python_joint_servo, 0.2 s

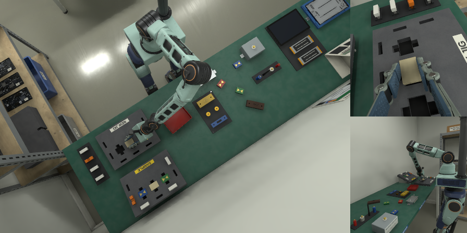R joints -8 66 -48 111 -45 2 -56, 407 -426 889, -1 -71 -71, -100 1 0, 35. Torso joints 430. Base. Camera 544 -196 2123, -10 6 -99, 54 84 0
arm.servo_j([-0.138, 1.146, -0.839, 1.943, -0.792, 0.032, -0.986])
arm.gripper.move(0.035)
torso.move(0.430)
base.move(0.000, 0.000, 0.000)

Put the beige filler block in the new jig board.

arm.servo_j([-0.136, 1.162, -0.843, 1.941, -0.790, 0.006, -0.981])
arm.gripper.move(0.024)
